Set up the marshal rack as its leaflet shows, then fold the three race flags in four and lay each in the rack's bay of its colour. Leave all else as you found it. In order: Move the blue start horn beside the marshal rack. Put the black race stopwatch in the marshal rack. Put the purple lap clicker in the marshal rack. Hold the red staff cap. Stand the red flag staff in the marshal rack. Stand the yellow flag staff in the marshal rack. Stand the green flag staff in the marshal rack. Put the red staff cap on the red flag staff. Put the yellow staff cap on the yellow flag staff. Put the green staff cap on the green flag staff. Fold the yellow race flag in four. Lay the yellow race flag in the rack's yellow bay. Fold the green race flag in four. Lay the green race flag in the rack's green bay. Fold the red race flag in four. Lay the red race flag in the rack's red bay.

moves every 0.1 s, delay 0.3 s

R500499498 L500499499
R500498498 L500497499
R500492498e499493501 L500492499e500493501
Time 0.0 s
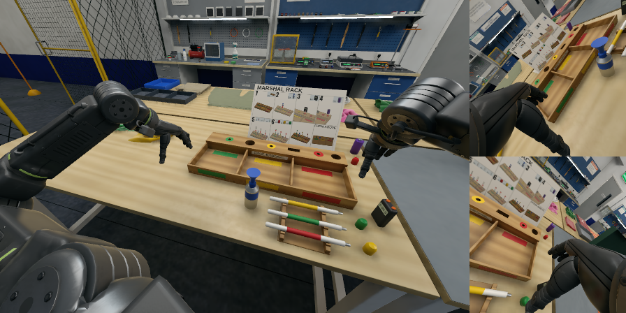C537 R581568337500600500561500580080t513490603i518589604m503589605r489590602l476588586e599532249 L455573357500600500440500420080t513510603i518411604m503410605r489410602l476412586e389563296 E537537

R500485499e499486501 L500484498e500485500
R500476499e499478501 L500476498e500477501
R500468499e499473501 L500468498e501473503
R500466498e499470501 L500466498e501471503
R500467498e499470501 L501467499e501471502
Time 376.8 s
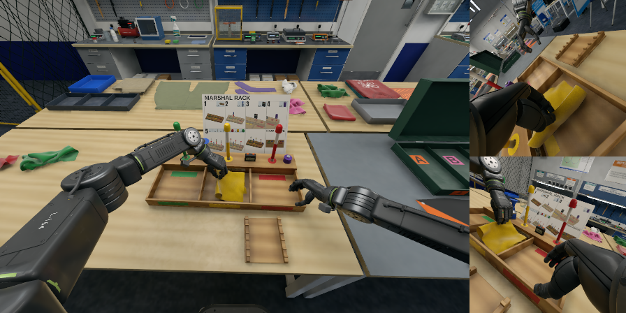C546 R551630333456589509485483597040t512513605i518566605m503566605r489566602l477568592e623573254 L480640361500600500401500515000t514464603i517452605m504452604r489456602l477454592e423580305 E500545

L487515499
L489512499
L492509498
L495506498
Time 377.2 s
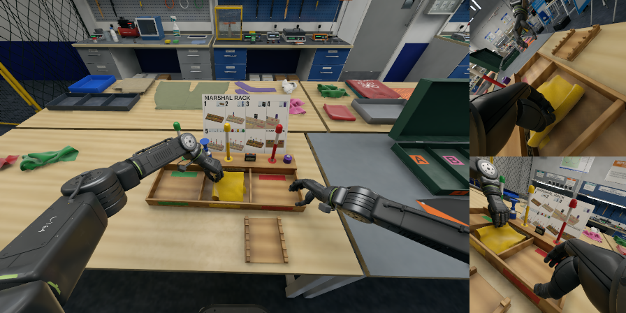C546 R551630333456589509485483597040t512513605i518566605m503566605r489566602l477568592e623573254 L476645361500600500401500513000t514464603i517452605m504452604r489456602l477454592e422581304 E500545

hold
hold
hold
hold
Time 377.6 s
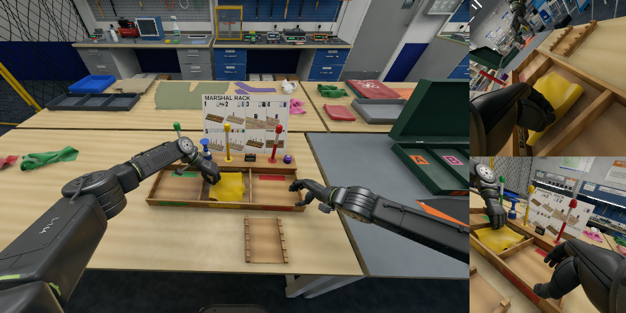C546 R551630333456589509485483597040t512513605i518566605m503566605r489566602l477568592e623573254 L473649361500600500401500512000t514464603i517452605m504452604r489456602l477454592e422583303 E500545

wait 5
L500498499
hold
hold
L499499498
hold
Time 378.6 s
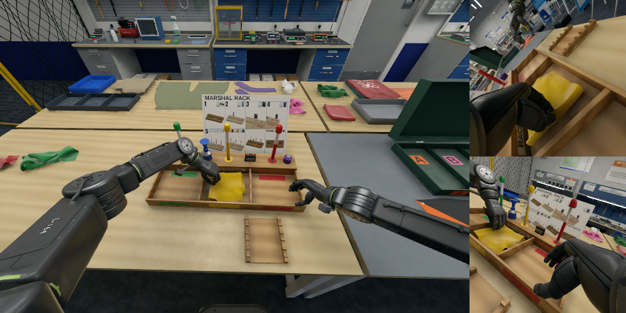C546 R551630333456589509485483597040t512513605i518566605m503566605r489566602l477568592e623573254 L473649361500600500401500512000t514464603i517452605m504452604r489456602l477454592e422582303 E500545

hold
L500500499
L500502499
L500503499
L500504498
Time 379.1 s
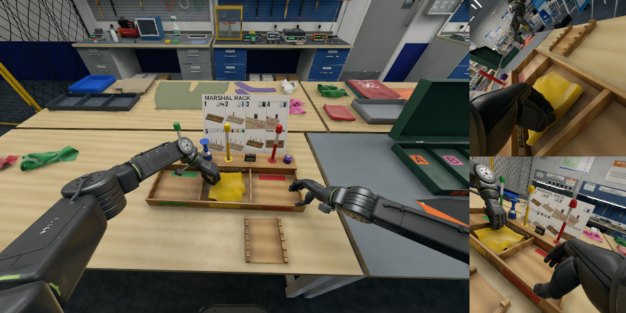C546 R551630333456589509485483597040t512513605i518566605m503566605r489566602l477568592e623573254 L473649361500600500401500512000t514464603i517452605m504452604r489456602l477454592e422582303 E500545

L499504498
L499503498
hold
hold
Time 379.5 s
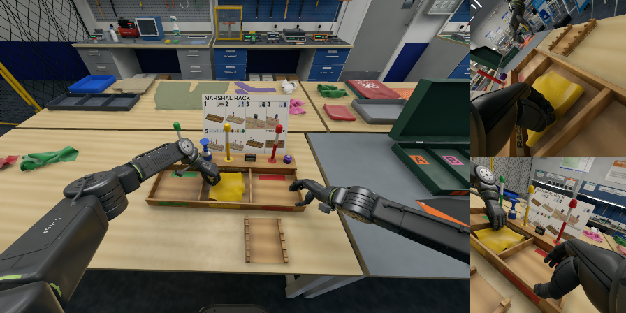C546 R551630333456589509485483597040t512513605i518566605m503566605r489566602l477568592e623573254 L474650361500600500401500512000t514464603i517452605m504452604r489456602l477454592e422583303 E500545

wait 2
Lt500494498i500505498m500501500r500497500l499497500
L500500498t499505501i500497500m500496501r500492500l500494500
Lt499513502i500492500m500492501r500488500l500492500
Lt499515501i500491500m500492500l500493500
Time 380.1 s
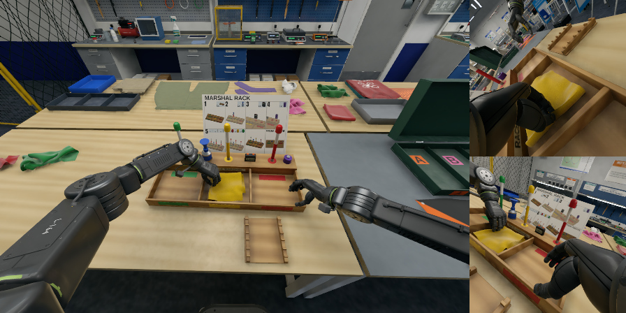C546 R551630333456589509485483597040t512513605i518566605m503566605r489566602l477568592e623573254 L474650361500600500401500512000t514464603i517452605m504451605r489454602l477453592e423583303 E500545

Lt499512501m500495500l500493500
Lt500505500i500498500l500495500
Lr500499500l500496500
hold
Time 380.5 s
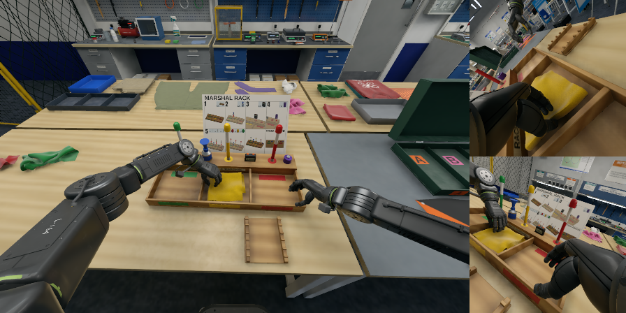C546 R551630333456589509485483597040t512513605i518566605m503566605r489566602l477568592e623573254 L474651361500600500401500512021t512477604i517443605m504443605r489444602l477445592e422584303 E500545

Ll500499500
L500498498
hold
Lt500501500i500499500m500499500r500499500l500499500
L501499498
L501498498500499499500
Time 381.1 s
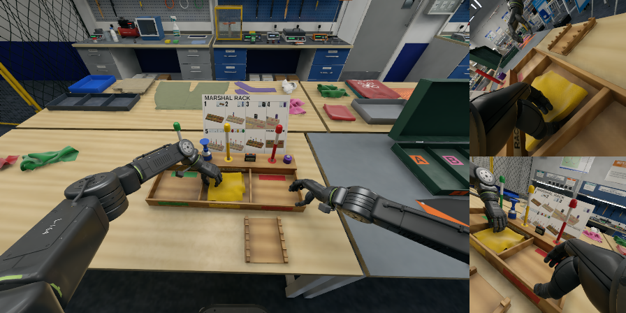C546 R551630333456589509485483597040t512513605i518566605m503566605r489566602l477568592e623573254 L474650361500600500401500512022t513478604i517444605m504443605r489443602l477441592e422583303 E500545

L501490497
L499480497
L499470498500500500500
L499464498t500503500i500496500m500497500r500496500l500496500
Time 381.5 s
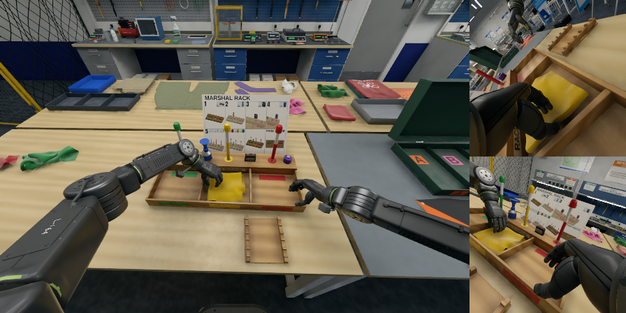C546 R551630333456589509485483597040t512513605i518566605m503566605r489566602l477568592e622573254 L474650360500600500401500512024t513479604i517443605m504442605r489442602l477440592e422583303 E500545

L499463496498495500500t500509500i500491500m500491500r500491500l500492500
L499465494497489499500t500510500i500490500m500491500r500491500l500492500e479482498
L498468491495484499500t500507500l500494500
L496471488494481498500r500497500l500497500
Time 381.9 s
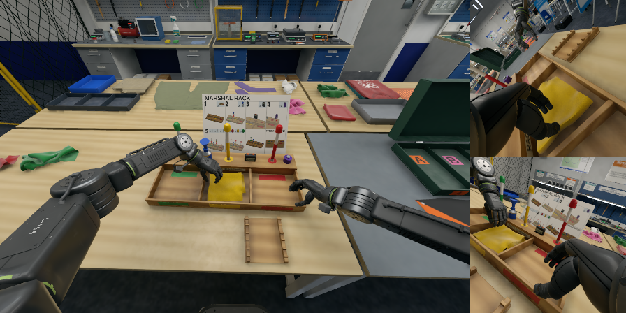C546 R551630333456589509485483597040t512513605i518566605m503566605r489566602l477568592e623573254 L474638360500600500400500509034t513484604i517437605m504437605r489436602l477435592e417579303 E500545

L493472483494479499500
L491473479494479498500
L489474473494479498500
L488475469494479498500
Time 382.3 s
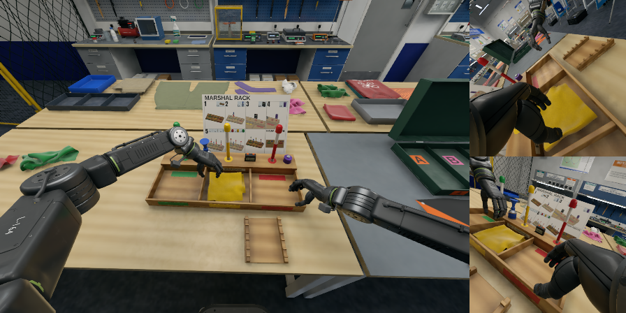C546 R551630333456589509485483597040t512513605i518566605m503566605r489566602l477568592e623573254 L474630357501600495400501491043t512489604i517432605m504433605r489432602l477431592e408574300 E500545

L487476464493478498500
L487477462493479498500
L487480465494482499500
L489485472496486499500
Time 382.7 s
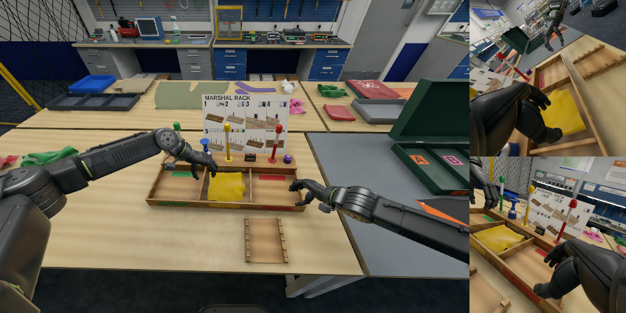C546 R551630333456589509485483597040t512513605i518566605m503566605r489566602l477568592e623573254 L470622348505599490405501468044t512489604i517432605m504433605r489432602l477431592e396569293 E500545

L493490482
hold
hold
L500499499499500500500
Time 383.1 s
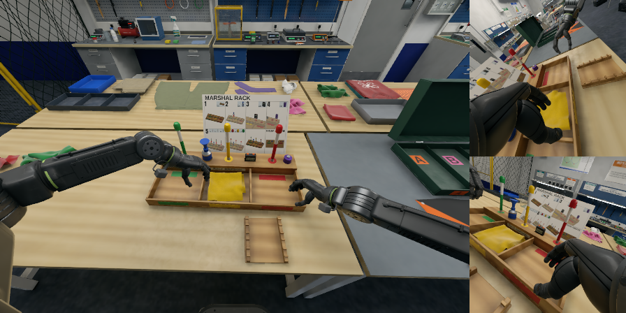C546 R551630333456589509485483597040t512513605i518566605m503566605r489566602l477568592e623573254 L467617339508599486412500452044t512489604i517432605m504433605r489432602l477431592e388565286 E500545

hold
hold
hold
B500501500
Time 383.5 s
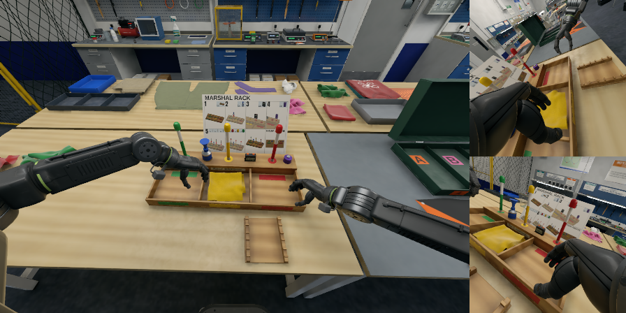C546 R551630333456589509485483597040t512513605i518566605m503566605r489566602l477568592e623573254 L467616338508599485413500451044t512489604i517432605m504433605r489432602l477431592e387565285 E500545

B500505500
B500511500
B501518500
B501524500
B501529500
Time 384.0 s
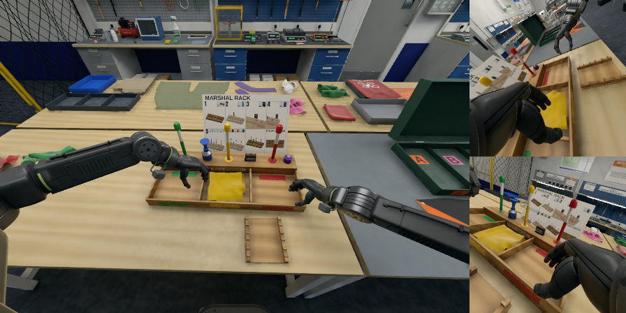C546 R550630333456589509485483597040t512513605i518566605m503566605r489566602l477568592e622573254 L467616338508599485413500451044t512489604i517432605m504433605r489432602l477431592e386565285 E500545

L498500499 B501535500
B502540500
B502546500
B502550500
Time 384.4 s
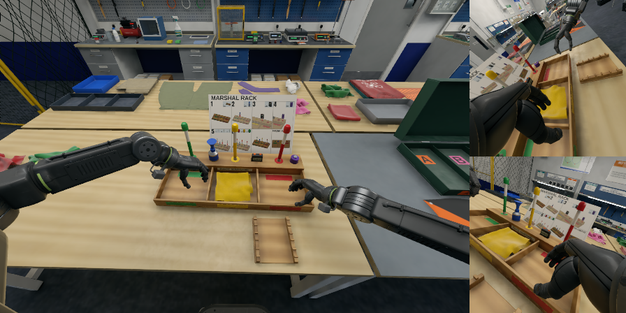C546 R550630333456589509485483597040t512513605i518566605m503566605r489566602l477568592e620573254 L467616338508599485413500451044t512489604i517432605m504433605r489432602l477431592e385565285 E500545

B502555500
B502559500
B502564500
B502567500
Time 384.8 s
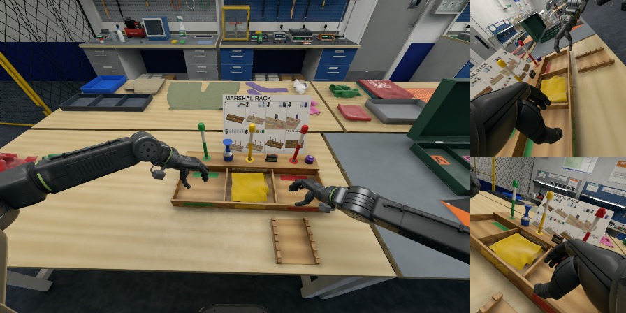C546 R550630333456589509485483597040t512513605i518566605m503566605r489566602l477568592e622573254 L467616338508599485413500451044t512489604i517432605m504433605r489432602l477431592e387565285 E500545

B503570500
B503572501
B503574501
B502576500
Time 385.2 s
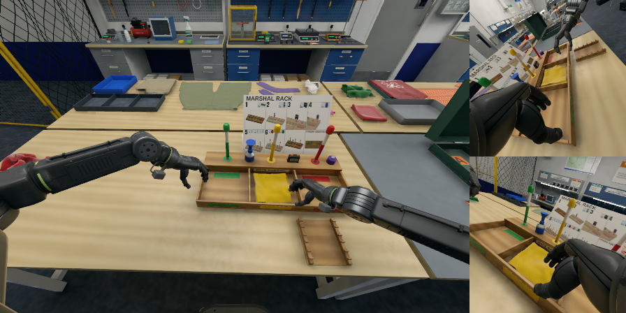C546 R550630333456589509485483597040t512513605i518566605m503566605r489566602l477568592e619573254 L467616338508599485413500451044t512489604i517432605m504433605r489432602l477431592e383565285 E500545

B503577500
B503578500
B503578500
B502578500
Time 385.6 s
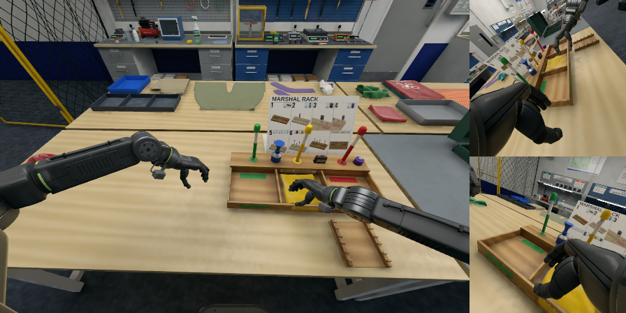C546 R551630333456589509485483597040t512513605i518566605m503566605r489566602l477568592e619573254 L467616338508599485413500451044t512489604i517432605m504433605r489432602l477431592e383565285 E500545

B503577500
L500499498 B503576500
B503574500
B502572500
